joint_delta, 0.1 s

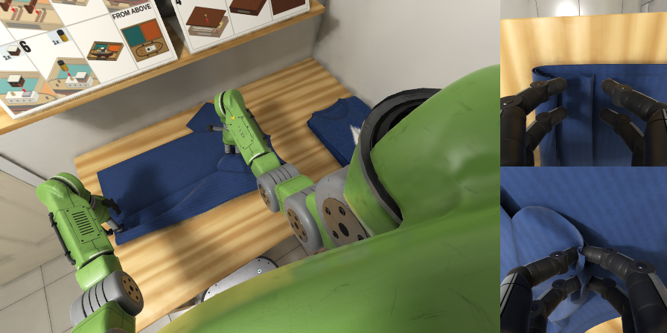R joints 5 16 13 65 142 115 172, 546 -235 857, 0 0 -100, 82 -57 0, 0, tips 18 -9 144, 18 6 143, -18 7 143, -18 -7 144. L joints 8 4 26 64 140 118 -51, 504 254 856, -3 0 -100, 100 -6 -3, 36, tips 19 26 147, 18 -26 147, -18 -26 147, -18 26 147. Torso joints 831. Base. Camera 89 -32 1658, 40 -24 -89, -51 -86 0

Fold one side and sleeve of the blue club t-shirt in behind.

R500501499502499503499500t500522487i500469480m500468480r500531480 L493489487512524458531499t500500500i500499500m500500500r500500500 B500500500
